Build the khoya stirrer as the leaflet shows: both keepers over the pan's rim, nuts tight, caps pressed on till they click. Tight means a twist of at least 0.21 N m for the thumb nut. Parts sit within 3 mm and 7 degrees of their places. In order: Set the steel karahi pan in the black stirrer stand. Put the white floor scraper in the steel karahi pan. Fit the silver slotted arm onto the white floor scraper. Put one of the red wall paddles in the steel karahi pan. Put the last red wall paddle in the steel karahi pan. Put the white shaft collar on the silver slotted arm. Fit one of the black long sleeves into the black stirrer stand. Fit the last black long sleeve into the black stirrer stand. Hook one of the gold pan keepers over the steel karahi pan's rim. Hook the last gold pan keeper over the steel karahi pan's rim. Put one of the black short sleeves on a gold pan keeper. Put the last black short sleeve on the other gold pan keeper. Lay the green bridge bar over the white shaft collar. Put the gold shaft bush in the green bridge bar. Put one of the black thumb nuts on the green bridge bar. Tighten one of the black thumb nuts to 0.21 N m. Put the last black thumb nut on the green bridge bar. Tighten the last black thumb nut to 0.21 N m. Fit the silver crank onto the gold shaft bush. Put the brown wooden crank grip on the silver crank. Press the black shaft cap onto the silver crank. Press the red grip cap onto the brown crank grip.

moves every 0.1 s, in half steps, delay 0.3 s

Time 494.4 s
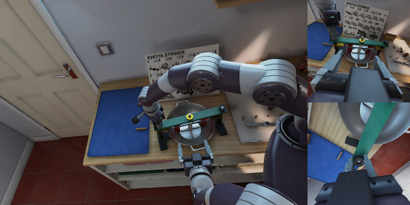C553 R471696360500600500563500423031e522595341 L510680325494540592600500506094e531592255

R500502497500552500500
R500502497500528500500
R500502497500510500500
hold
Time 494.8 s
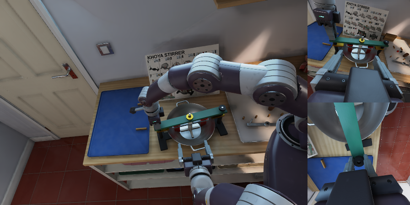C553 R471696359500600500509500400031e522595341 L510680325494540592600500506094e531592255

hold
R501502498500500500514
R501502498500500500509
hold
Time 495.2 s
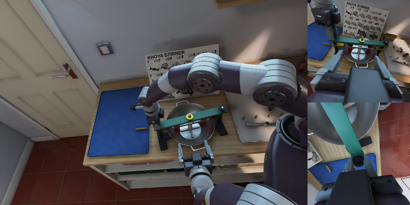C553 R471696359500600500496500400031e522595341 L510680325494540592600500506094e531592255

hold
hold
hold
hold
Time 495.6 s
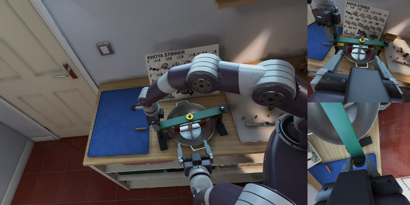C553 R471697359500600500496500400040e521595341 L509680325494540592600500506094e531592255

hold
R501498498500480500500
R501498498500454500500
R501496498500428500500
